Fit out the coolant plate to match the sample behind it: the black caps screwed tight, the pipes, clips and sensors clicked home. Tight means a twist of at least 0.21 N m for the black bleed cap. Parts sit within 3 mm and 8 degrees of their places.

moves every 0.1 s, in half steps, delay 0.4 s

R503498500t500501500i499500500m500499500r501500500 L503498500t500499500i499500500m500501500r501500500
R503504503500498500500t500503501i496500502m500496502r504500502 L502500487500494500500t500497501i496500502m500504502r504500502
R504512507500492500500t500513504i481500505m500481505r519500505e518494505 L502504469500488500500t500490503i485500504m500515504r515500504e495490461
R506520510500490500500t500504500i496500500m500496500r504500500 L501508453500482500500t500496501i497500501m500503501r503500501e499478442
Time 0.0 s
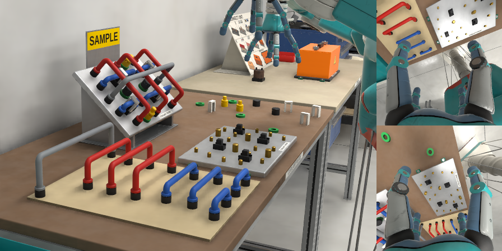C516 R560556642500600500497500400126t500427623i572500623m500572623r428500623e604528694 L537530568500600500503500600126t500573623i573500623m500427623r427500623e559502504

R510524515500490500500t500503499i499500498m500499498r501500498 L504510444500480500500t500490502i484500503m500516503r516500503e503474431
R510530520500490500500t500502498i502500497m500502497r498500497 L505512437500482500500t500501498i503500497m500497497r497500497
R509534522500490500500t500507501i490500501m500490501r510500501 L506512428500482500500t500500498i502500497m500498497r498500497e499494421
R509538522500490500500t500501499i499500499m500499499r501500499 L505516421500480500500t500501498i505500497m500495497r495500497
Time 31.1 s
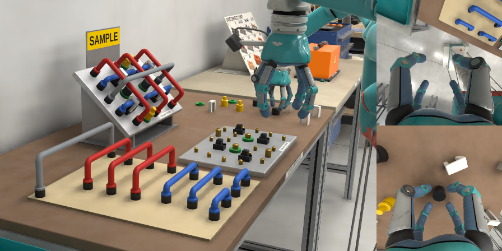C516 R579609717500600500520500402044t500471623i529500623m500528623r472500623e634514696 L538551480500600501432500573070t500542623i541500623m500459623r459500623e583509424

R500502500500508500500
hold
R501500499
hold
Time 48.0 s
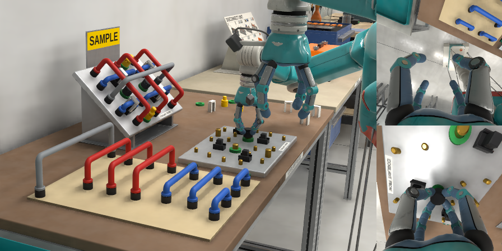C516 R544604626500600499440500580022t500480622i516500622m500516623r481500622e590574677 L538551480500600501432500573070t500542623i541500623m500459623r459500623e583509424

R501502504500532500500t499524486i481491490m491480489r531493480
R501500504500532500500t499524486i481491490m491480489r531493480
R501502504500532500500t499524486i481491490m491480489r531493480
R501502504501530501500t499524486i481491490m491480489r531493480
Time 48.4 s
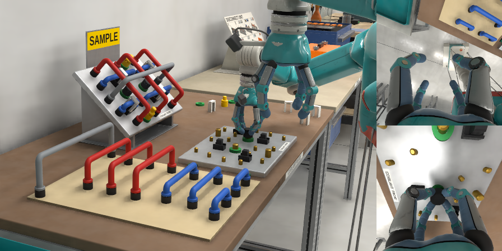C516 R544604626500600500463500593022t500480622i516500622m500516623r481500622e590576676 L538551480500600501432500573070t500542623i541500623m500459623r459500623e583509424

R501500504503530500500t499524486i481491490m491480489r531493480
R501500504501532499500t499524486i481491490m491480489r531492480
R501502504500532500500t499524486i481491490m491480489r531492480
R501502504500532500500t499524486i482491490m491480489r531492479
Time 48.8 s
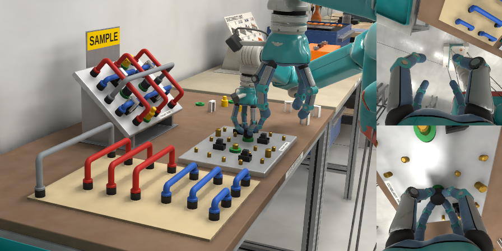C516 R544604626499600500486500599022t500480622i516500622m500516623r481500622e590578675 L538551480500600501432500573070t500542623i541500623m500459623r459500623e583509424

R501502504500532500500t499523486i482491490m491480489r531492479
R501500504500532500500t499523486i482491490m491480489r531492479
R501500504500528500500t499523486i482491490m491480489r531492479
R501500504501518499500t499524486i482491490m491480489r531492479
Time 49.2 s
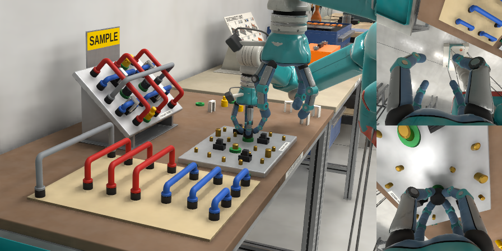C516 R544604627499600500509500600022t500480622i516500622m500516623r481500622e590580674 L538551480500600501432500573070t500542623i541500623m500459623r459500623e583509424

Rt499524486i482491490m491480489r531492479
Rt499524486i482491490m491480489r531492479
Rt499523486i482491490m491480489r531492479
R500500503t499517491i486494494m494485493r524495487e501492507
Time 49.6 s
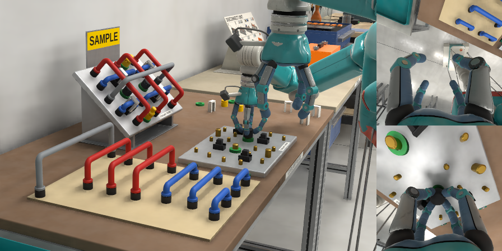C516 R544604627500600500527500596022t500480622i516500622m500516623r481500622e591580674 L538551480500600501432500573070t500542623i541500623m500459623r459500623e583509424

R500500500t500505498i496498498m498496498r507498497
R501498499t500499500i501500500m500501500r499500500e497486508
Rt500498500i502500500m500502500r498500500
Rt500497500i503500500m500503500r498500500
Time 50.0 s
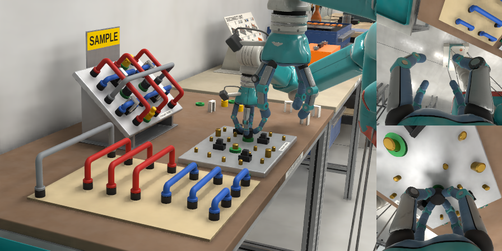C516 R544604627500600500529500596022t500480622i516500622m500516623r481500622e590580674 L538551480500600501432500573070t500542623i541500623m500459623r459500623e583509424

Rt500497500i503500500m500503500r498500500
R501498499i503500500m500503500r498500500
R500496497499490501500t500499500i505500500m500504500e500488506
R500496497500452500500i505500500m500505500e494446529
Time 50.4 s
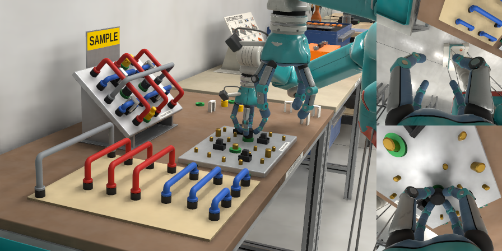C516 R544604627500600500529500596026t500478622i518500622m500518623r478500622e590578676 L538551480500600501432500573070t500542623i541500623m500459623r459500623e583509424

R501496499500416500500r499500500e489406545
R501496501500400500500t500499501i503500501m500503500e491410538
R503496500499398499500m500502500r499500501
R503496500499396499500
